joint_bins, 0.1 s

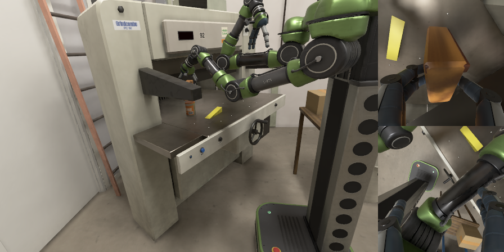R joints 23 82 135 -26 109 23, 243 -239 1319, 1 1 -100, 46 -89 0, 126, tips 0 -75 146, 12 74 147, -12 74 147. L joints -41 64 66 -17 -77 -136, 673 -292 1128, 17 -38 -91, 98 0 18, 39, tips 0 27 144, 12 -30 146, -12 -29 146. Torso joints 521. Camera 343 890 1314, 27 -89 -36, -96 -25 -11

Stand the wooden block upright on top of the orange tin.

128 128 128 128 128 128 255 128 128 128 128 128 128 128 128 128 127 133 116 126 134 131 50 128 128 128 128 128 128 128 128 128 128
